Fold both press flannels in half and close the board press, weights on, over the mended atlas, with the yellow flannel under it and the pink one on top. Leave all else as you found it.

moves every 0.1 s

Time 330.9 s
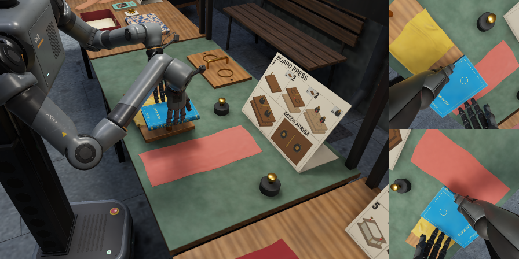C540 R480665497467536587513593467028t558603574i533642597m506653601r478644597e424652408 L475666505533536413513407466029t559397574i533358597m506345599r478356595e387650581

R487498531 L495496508492498496500r500495492
R488497531508498503500i500501500 L495496507492498496500r500499500
R488497530508498503500 L496496507492498497500r500502505
R487497530508498503500 L496496507492498497500i500500499
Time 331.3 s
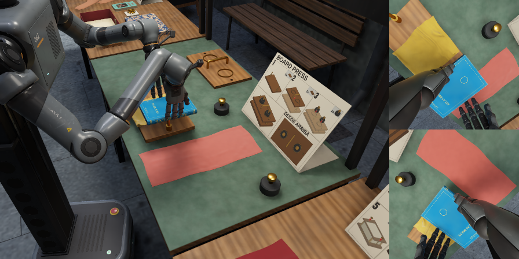C540 R477665505464536586514593467029t558603574i533643597m506653601r478644596e426652413 L473666513536536414514407467029t559397574i533358598m506345599r478353592e381648585

R487498531508498503500i500499501r500500501 L496497508492498496500
R487498531508498503500i500498502 L496496508i500499499
R487498530i500498501r500499501 L496496508492499496500i500500501r500501502
R486498531508499503500i500500499r500499500 L496496508i500499500r500501502
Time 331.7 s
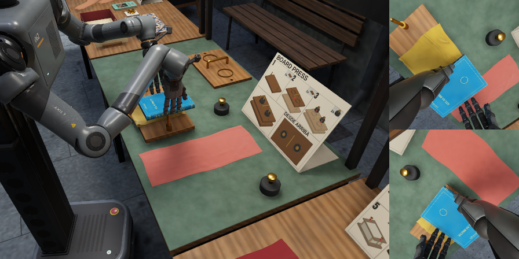C540 R475665513462536585515593467028t558603574i533642598m506653601r478645597e427651418 L470665521538536415514407467029t559397574i533357597m506345599r478355595e374647588

R486498531508499503500e501501510 L496497508492499496500r500502503
R486498530i500501499m500470523r500499501e504498505 L496498508i500499498r500501502
R485499529508499504500e501500507 L496499507492499496500r500501501
R484500528r500499502e497503510 L495500506
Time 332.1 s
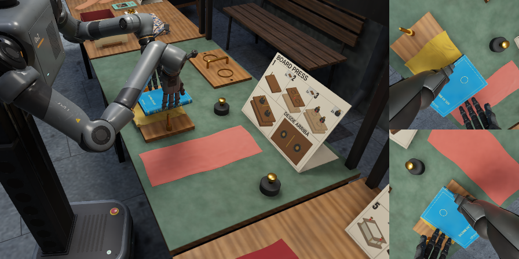C540 R472665521461536585515593468028t558603574i533642596m506653601r478644597e430649420 L467666529539535415515406468029t559397574i533358598m506345599r478355597e367645590

R482501528e498502508 L493501506r500502502
R482501528e500500505 L493501506
R482503527r500499501e498502506 L493502506493499496500r500499498
R482504526508499503500m500470523r500500499 L493504505
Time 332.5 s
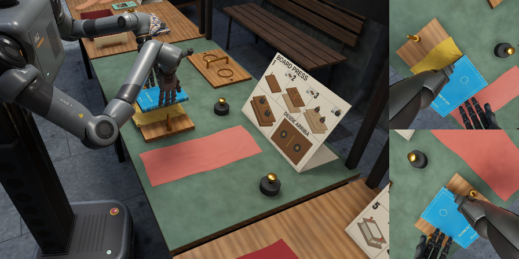C540 R468667529461536585515593468028t558603574i533642596m506653601r478644597e432647422 L463668536540536415515407468028t559397574i533359599m506345599r479359602e360643590

R482504526r500500499e497504508 L493505504i500497496r500497496
R482505526r500499501e500500505 L494506504i500497495r500497495
R482507525e498501505 L494507504i500497495r500497494
R483509524r500498502e498502505 L495509503i500497494r500496494
